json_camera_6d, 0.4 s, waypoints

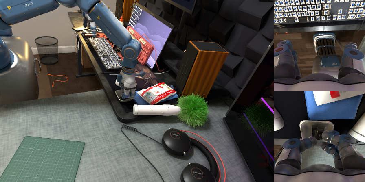R -55 5 875, -16 78 60, 43 60 -67, 10, tips 0 -17 108, 15 15 110, -15 16 110. L -270 -364 1078, -16 78 60, 43 60 -67, 115, tips 0 72 116, 15 -71 117, -15 -71 117. Camera 583, 16 -78 -60
{"right": {"position": [-0.055, 0.005, 0.875], "rotation": [0.890, -0.150, 0.430, 0.427, 0.603, -0.674], "gripper": 0.010, "thumb": [0.000, -0.017, 0.108], "index": [0.015, 0.015, 0.110], "middle": [-0.015, 0.016, 0.110]}, "left": {"position": [-0.270, -0.364, 1.078], "rotation": [0.890, -0.149, 0.432, 0.427, 0.605, -0.672], "gripper": 0.115, "thumb": [0.000, 0.072, 0.116], "index": [0.015, -0.071, 0.117], "middle": [-0.015, -0.071, 0.117]}}

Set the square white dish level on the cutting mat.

{"right": {"position": [-0.044, -0.039, 0.899], "rotation": [0.904, -0.155, 0.397, 0.402, 0.622, -0.672], "gripper": 0.030, "thumb": [0.000, -0.027, 0.108], "index": [0.015, 0.026, 0.109], "middle": [-0.015, 0.026, 0.109]}, "left": {"position": [-0.270, -0.364, 1.078], "rotation": [0.890, -0.149, 0.431, 0.427, 0.605, -0.672], "gripper": 0.115, "thumb": [0.000, 0.072, 0.116], "index": [0.015, -0.071, 0.117], "middle": [-0.015, -0.071, 0.117]}}
